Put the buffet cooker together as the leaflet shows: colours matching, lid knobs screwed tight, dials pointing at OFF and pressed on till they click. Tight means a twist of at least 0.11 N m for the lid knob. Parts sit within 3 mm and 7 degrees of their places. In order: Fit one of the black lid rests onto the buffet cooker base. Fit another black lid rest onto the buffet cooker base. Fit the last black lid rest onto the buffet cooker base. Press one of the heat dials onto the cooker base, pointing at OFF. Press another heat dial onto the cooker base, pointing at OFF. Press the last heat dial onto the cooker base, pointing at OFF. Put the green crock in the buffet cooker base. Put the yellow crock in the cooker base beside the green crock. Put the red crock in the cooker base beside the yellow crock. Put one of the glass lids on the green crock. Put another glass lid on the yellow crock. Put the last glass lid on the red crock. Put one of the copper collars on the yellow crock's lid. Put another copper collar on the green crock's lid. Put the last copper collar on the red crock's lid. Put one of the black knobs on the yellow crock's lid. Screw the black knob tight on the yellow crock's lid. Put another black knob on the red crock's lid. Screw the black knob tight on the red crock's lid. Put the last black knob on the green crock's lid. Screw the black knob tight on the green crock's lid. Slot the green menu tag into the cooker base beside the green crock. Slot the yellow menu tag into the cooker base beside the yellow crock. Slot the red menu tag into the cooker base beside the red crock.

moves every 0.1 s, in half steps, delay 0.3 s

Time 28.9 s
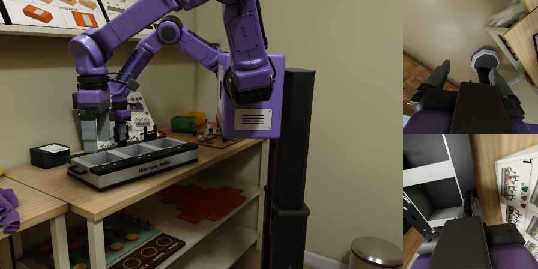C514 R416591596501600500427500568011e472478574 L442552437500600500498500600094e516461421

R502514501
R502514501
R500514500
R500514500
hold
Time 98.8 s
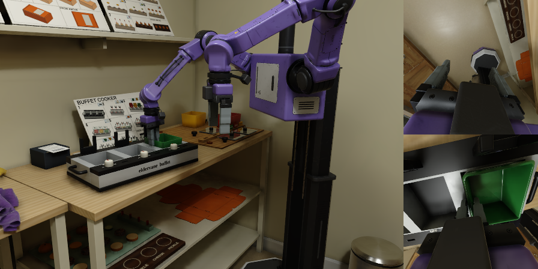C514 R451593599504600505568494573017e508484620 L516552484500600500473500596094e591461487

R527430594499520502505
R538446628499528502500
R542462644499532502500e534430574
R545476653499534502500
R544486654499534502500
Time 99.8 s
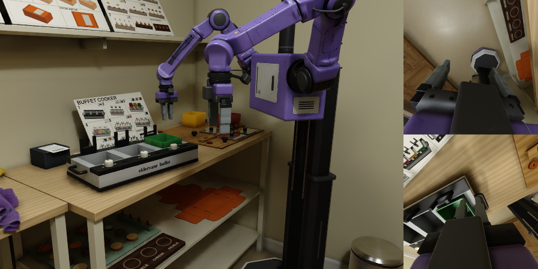C514 R464575643502600501588498547022e521460643 L516552484500600500473500596094e591460487

R545504655500534503500
R545504655500534503500
R545504655500536503504
R545504655502536501500
R544504657502536501500
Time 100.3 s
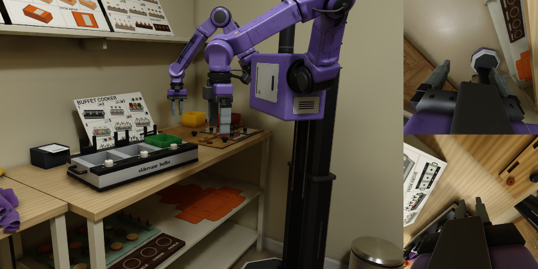C514 R473576675500600500597500523025e525457658 L516552484500600500473500596094e591460487

R544504657503534503500
R543506656502534504500
R544506657502534504500
R544506657503536503504
R546506658503536503500e500536564
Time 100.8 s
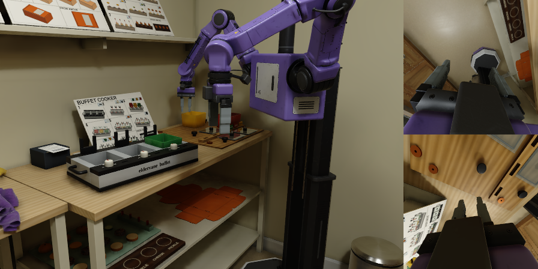C514 R482577707498600499600502498029e528459674 L516552484500600500473500596094e591460487

R544508657503536503497e489544556
R543510659503534503500e489550559
R543512659503534503500
R543514659503534503500
R544518657503534503500e497576571
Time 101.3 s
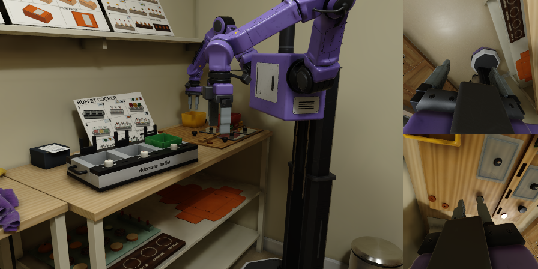C514 R491578739496600500596504473030e529467688 L516552484500600500473500596094e591461487

R542524647503530503500e499584568
R539530632503522503500
R525538593
R515542556504506501500
R506532524
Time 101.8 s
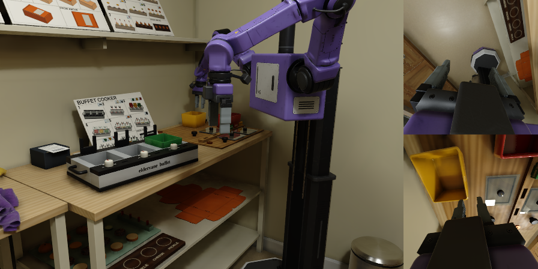C514 R500583770495600502588506452030e529483703 L516552484500600500473500596094e591461487

R501518508
hold
hold
hold
hold
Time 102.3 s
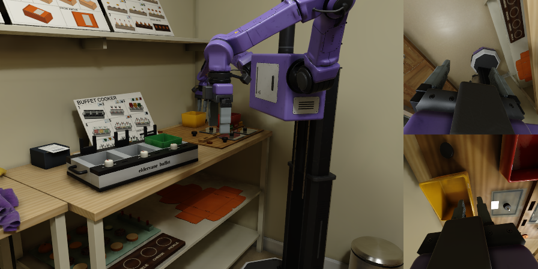C514 R502589777494600504586507450030e530490708 L516552484500600500473500596094e591461487

R494522500
R487544500498500499500
R487558500
R492556501
R499538502
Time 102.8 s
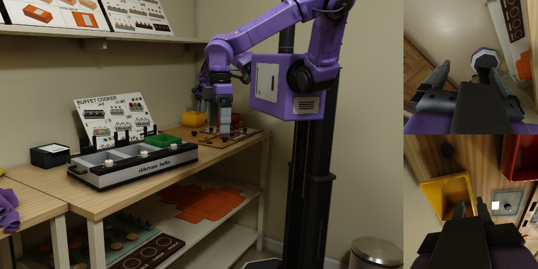C514 R501591777494600504586507450030e530492709 L516552484500600500473500596094e591461487

hold
hold
hold
hold
R498500499500500500470
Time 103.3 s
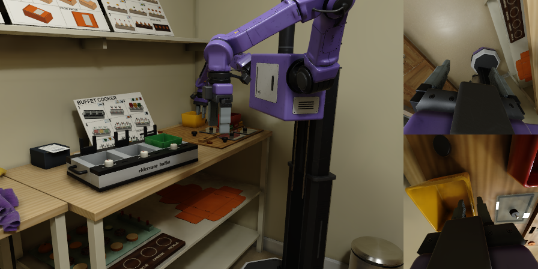C514 R501599777495600503586506450030e529498711 L516552484500600500473500596094e591461487

R500500500
hold
hold
hold
hold
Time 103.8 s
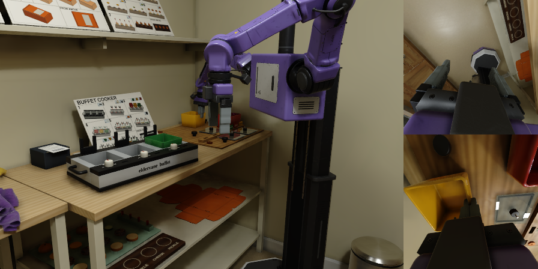C514 R500599777495600503586506450005e529498711 L516552484500600500473500596094e591461487

R496478489
R491458474500496500500
R478434436502488501500
R469424402500480503500
R462420369500474503500
R458426356502470501500
R456434349502468501500
